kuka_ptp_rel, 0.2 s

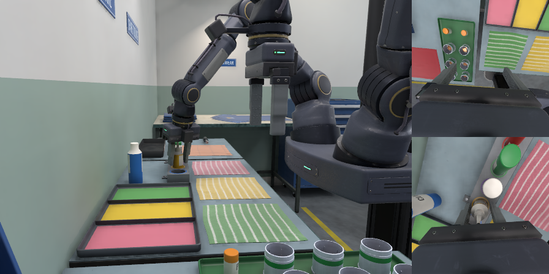R joints -26 53 -20 93 -25 39 92, 524 -137 57, 11 -18 -98, -86 -50 -1, 44. L joints -6 8 -19 106 -19 63 -5, 387 339 233, 0 0 -100, 0 -100 0, 110. Torso joints 531. Base. Camera 539 829 291, -11 -98 -16, -99 11 0

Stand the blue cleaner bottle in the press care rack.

R: PTP_REL {A1 -0.26, A2 -0.97, A3 0.03, A4 0.08, A5 0.11, A6 0.90, A7 -0.32}
